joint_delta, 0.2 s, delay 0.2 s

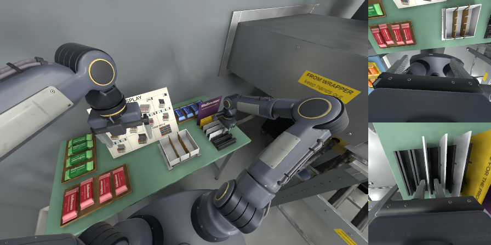R joints 52 31 43 98 -47 62 -91, 438 -382 923, -1 0 -100, 98 19 -1, 22. L joints -37 5 8 92 -15 97 45, 300 81 1211, 0 0 -100, 0 -100 0, 110. Torso joints 522. Base. Camera 47 -23 1533, 64 -18 -75, -27 -96 0

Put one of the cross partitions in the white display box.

R499500500500500500501478 B500500500
